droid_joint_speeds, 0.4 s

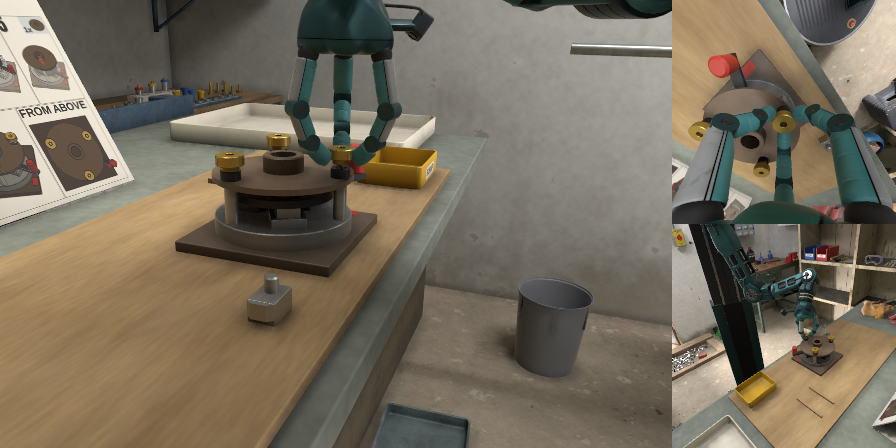R joints -50 14 96 -43 -112 -95, 365 232 119, 0 0 -100, -62 78 0, 25, tips 0 -20 153, 18 10 153, -19 11 153. Torso joints 842. Base. Camera 21 681 237, 58 -74 -34, -78 -62 2

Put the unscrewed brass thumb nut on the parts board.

[0.00, -0.18, 0.27, 0.13, 0.51, -0.74, 0.95, 0.000, 0.025, -0.013, -0.027, -0.015, -0.017, 0.028, -0.016, -0.017, 0.000, 0.000, 0.000, 0.000]
